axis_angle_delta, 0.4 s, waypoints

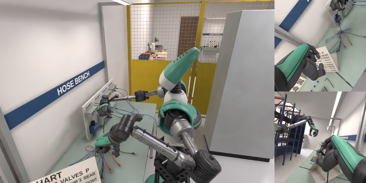R 416 168 338, -54 64 -54, 8 68 73, 0, tips 19 36 105, 19 56 107, 6 45 63, -10 43 56, -22 42 51. L 290 483 380, 0 0 -100, -91 42 0, 10, tips 17 -29 107, 18 -65 108, 6 -44 74, -10 -40 66, -21 -39 60. Base. Camera 77 950 886, 18 -90 -40, -98 -20 -1

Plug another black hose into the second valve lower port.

right position: 0.2 -1.0 9.0; rotation: 0.90 0.06 -0.44 18.2; thumb: 0.2 1.9 -1.1; index: 0.4 -1.7 -1.2; middle: 0.0 0.0 0.0; ring: 0.0 0.0 0.0; little: 0.0 0.0 0.0
left position: 0.0 0.0 0.0; rotation: 0.96 0.27 0.00 0.4; gripper: 1.0; thumb: 0.0 0.0 -0.1; index: 0.0 0.0 0.0; middle: 0.0 0.0 0.0; ring: -0.1 0.0 0.0; little: 0.0 -0.1 0.0
base: 0.0 0.0 0.0
